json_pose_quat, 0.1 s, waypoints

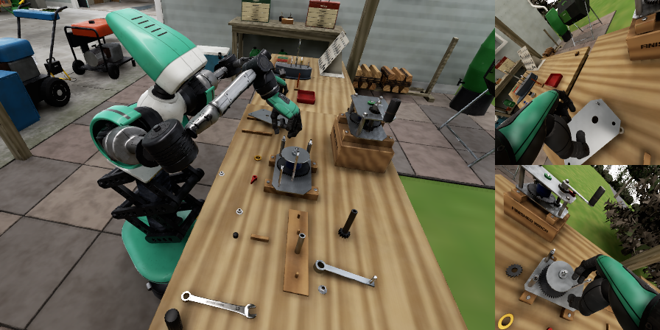R 547 18 1035, 0 1 -100, 100 9 0, 27, tips 15 26 124, 24 68 125, 6 68 125, -10 41 66, -21 39 60. L 432 382 969, 0 0 -100, -49 -87 0, 25, tips 17 -19 106, 16 -75 107, 6 -44 75, -10 -40 66, -22 -39 60. Base. Camera 662 -687 1447, -24 74 -62, 93 35 5
{"right": {"position": [0.547, 0.018, 1.035], "rotation": [0.002, -0.673, -0.740, -0.003], "gripper": 0.027, "thumb": [0.015, 0.026, 0.124], "index": [0.024, 0.068, 0.125], "middle": [0.006, 0.068, 0.125], "ring": [-0.010, 0.041, 0.066], "little": [-0.021, 0.039, 0.060]}, "left": {"position": [0.432, 0.382, 0.969], "rotation": [0.002, 0.968, -0.253, 0.001], "gripper": 0.025, "thumb": [0.017, -0.019, 0.106], "index": [0.016, -0.075, 0.107], "middle": [0.006, -0.044, 0.075], "ring": [-0.010, -0.040, 0.066], "little": [-0.022, -0.039, 0.060]}, "base": [0.000, 0.000, 0.000]}

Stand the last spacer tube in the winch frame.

{"right": {"position": [0.572, -0.065, 1.037], "rotation": [0.001, -0.675, -0.738, -0.001], "index": [0.024, 0.067, 0.125], "middle": [0.005, 0.067, 0.124], "ring": [-0.010, 0.041, 0.065], "little": [-0.021, 0.039, 0.059]}, "left": {"rotation": [-0.002, 0.966, -0.260, -0.001], "thumb": [0.017, -0.020, 0.106], "index": [0.016, -0.076, 0.107], "middle": [0.006, -0.043, 0.074], "ring": [-0.009, -0.039, 0.065], "little": [-0.021, -0.039, 0.059]}}
